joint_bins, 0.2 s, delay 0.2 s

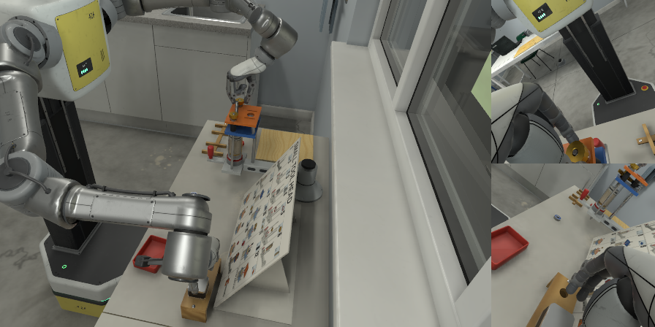R joints 40 59 -25 64 101 -94 -86, 618 -498 122, -1 -1 -100, -1 100 -1, 58, tips 13 14 134, 26 87 136, 7 88 136, -11 43 71. L joints 91 35 -75 79 132 -95 -97, 595 42 291, 0 0 -100, 94 35 0, 12, tips 15 -30 134, 16 -69 136, 7 -47 79, -11 -43 70. Torso joints 728. Base. Camera 779 -954 816, -12 78 -61, 98 19 5

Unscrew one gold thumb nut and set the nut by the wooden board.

128 128 128 128 128 128 128 142 128 128 128 128 128 128 128 128 128 128 128 128 127 140 125 141 131 156 159 0 128 128 128 128 128 128 128 128 126 128 128 127 128 128 128 128
